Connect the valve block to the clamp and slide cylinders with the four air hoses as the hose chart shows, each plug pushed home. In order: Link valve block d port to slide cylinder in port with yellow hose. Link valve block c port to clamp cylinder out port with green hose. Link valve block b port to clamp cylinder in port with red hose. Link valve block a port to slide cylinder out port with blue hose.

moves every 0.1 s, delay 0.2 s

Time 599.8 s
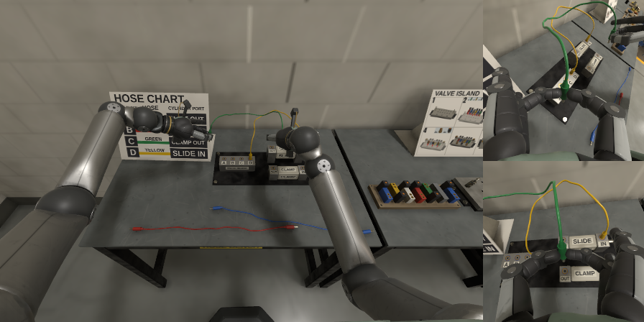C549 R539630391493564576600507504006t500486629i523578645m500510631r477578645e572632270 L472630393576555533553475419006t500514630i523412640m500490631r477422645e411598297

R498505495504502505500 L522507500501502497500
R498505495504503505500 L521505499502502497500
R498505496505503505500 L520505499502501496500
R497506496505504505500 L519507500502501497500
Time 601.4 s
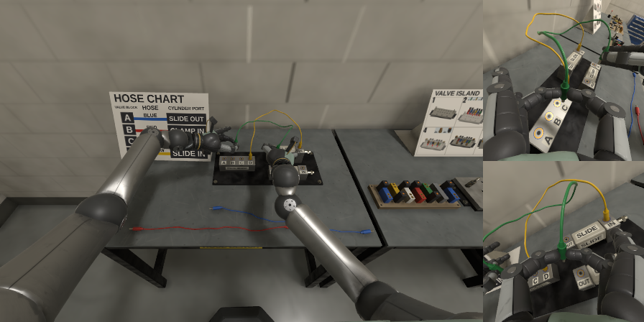C549 R536642386507541591591535478006t500486629i523578645m500510631r477578645e577635260 L496643396585538535544484412006t500514630i523412640m500490631r477422645e425605297

R499510499502510498500t500508495m500487492e479498511 L506509499505500499500
R499510499501510497500m500488493 L505509500505500499500t500493496m500513492
R499510498500510496500 L504509499505500500500
R499511497499510495500 L504508499505499500500
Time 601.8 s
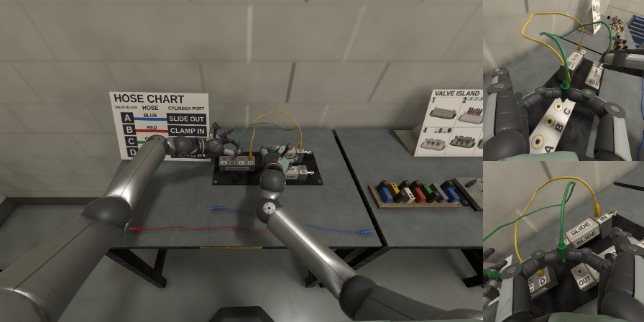C549 R536646386521538590587534465006t500486629i523578645m500510631r477578645e569635263 L499648396586534538543490410006t500514630i523412640m500490631r477422645e427607297

R499511496499510492500m500487492 L504509498504499500500
R500511497498509491500m500488493 L504509498504499500500
R499512498497508490500 L503509499504499500500
R499512498496507488500e466492509 L503509500503499500500
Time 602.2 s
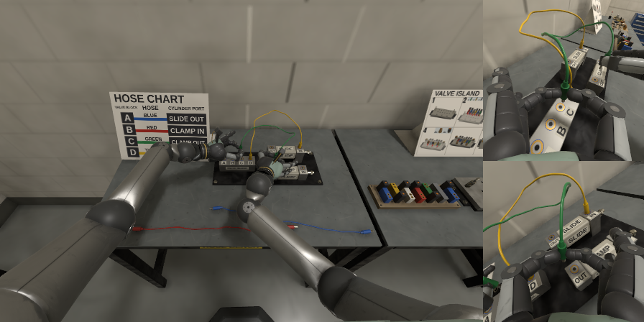C549 R536651385535537586585527454006t500486629i523578645m500510631r477578645e558634267 L501652397586532540544495410006t500514630i523412640m500490631r477422645e429609296

R499513498495506486500 L502509500503499500500
R499512497495505486500e475487515 L501509499
R500506498497503491500 L501505498501500501500
R501501499
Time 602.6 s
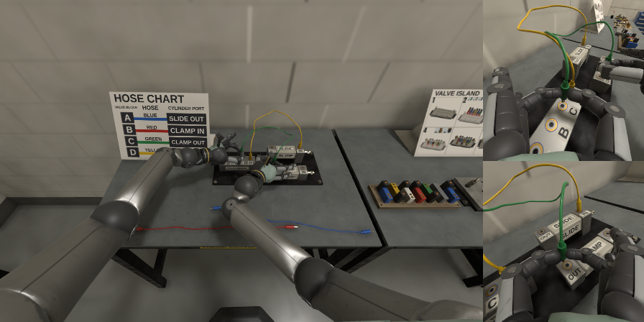C549 R535657384552533578582505443006t500486629i523578645m500510631r477578645e545630271 L502657397585529543545500411006t500514630i523412640m500490631r477422645e431609295

hold
hold
hold
L500499498
